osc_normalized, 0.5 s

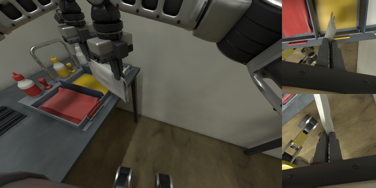R 383 126 1026, 0 0 -100, 84 -54 0, 4. L 492 292 1028, 0 1 -100, 84 -54 -1, 4. Base. Head 8 46. Camera 120 11 1220, 69 10 -72, 14 -99 0

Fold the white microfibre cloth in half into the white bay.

[0.000, 0.000, 0.000, 0.000, 0.000, 0.000, 1.00, -0.003, 0.008, -0.001, 0.000, 0.000, 0.000, 1.00, 0.047, -0.001, -0.040, 0.000, 0.000]
